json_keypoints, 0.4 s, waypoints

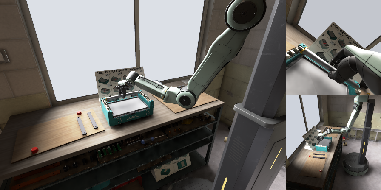R 654 328 130, 27 0 -96, 96 6 27, 16, tips 19 38 148, 30 73 150, 8 73 149, -14 52 67. Base. Camera -350 574 633, 83 -34 -44, -38 -92 -1
{"arm": {"points": [621.6, 327.6, 245.8, 636.7, 326.9, 125.4, 671.4, 328.9, 135.2], "thumb": [19.1, 37.6, 148.4], "index": [30.5, 72.7, 149.8], "middle": [8.0, 73.1, 149.2], "ring": [-14.2, 52.0, 66.9]}, "base": [0.0, 0.0, 0.000]}

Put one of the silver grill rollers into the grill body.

{"arm": {"points": [621.4, 327.3, 243.8, 643.2, 327.1, 125.2, 664.9, 328.6, 131.4], "thumb": [21.4, 55.6, 142.7], "index": [28.9, 64.3, 147.0], "middle": [7.5, 65.1, 146.1], "ring": [-13.7, 51.3, 67.1]}, "base": [0.0, 0.0, 0.001]}
